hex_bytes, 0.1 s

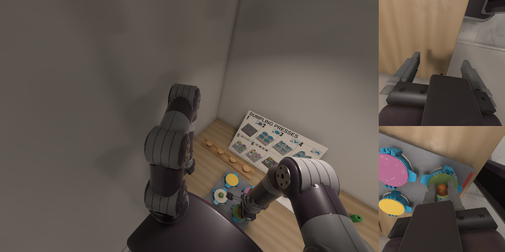R 256 815 155, 0 100 0, -21 0 -98, 27. L -20 782 330, 0 100 0, -67 0 -74, 94. Base. Camera 885, 0 76 65, 100 0 0

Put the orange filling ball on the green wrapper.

8028008087F98028008E1800800800800800800000800800800
